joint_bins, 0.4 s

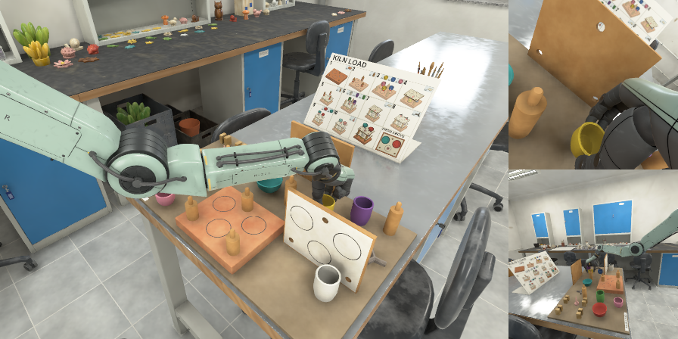R joints 26 42 49 24 -62 -42, 772 -242 62, 0 0 -100, 98 18 0, 46, tips 20 23 149, 30 87 150, 8 88 150, -13 49 76. Torso joints 753. Base. Camera 215 -606 645, 51 61 -60, 77 -64 0

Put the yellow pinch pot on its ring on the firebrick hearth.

129 103 199 122 75 145 68 128 128 128 128 127 128 128 127 128 128 129 125 128 128 128 128
